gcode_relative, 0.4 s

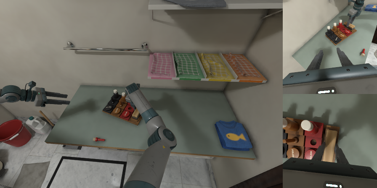R 751 -48 58, 21 -2 -98, -8 -100 0, 41. L 561 380 220, 63 -43 -65, -57 -82 0, 60. Base. Camera 194 -301 834, 66 26 -71, 35 -94 -3

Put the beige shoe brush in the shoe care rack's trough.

T1 G91 G1 X-0.3 Y0.4 Z-7.0 A0.0 B0.0 C0.0 S31.2
